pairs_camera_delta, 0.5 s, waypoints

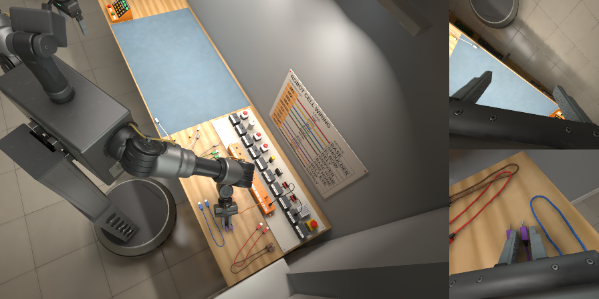R 10 381 1316, 5 95 32, -98 11 -18, 19. L -639 -533 1136, -11 44 89, -80 -57 18, 110. Base. Camera 1360, 11 -44 -89

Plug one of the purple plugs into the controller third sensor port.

R: position x=+0 y=+4 z=+3 grip=-19 | L: position x=+1 y=+0 z=+0 | base forward=+0 left=+0 turn_left=+0.0
